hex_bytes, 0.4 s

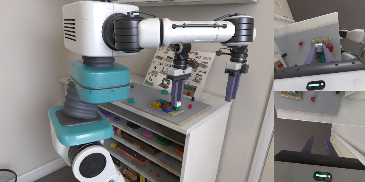R 445 291 879, 0 100 0, 71 0 70, 44. L 206 337 913, 1 100 0, -73 1 -68, 31. Base. Camera 395, 1 30 95, 100 -5 0

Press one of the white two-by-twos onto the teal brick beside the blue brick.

800800800800800800A707F97CF8007FF7FF843FFF800800800
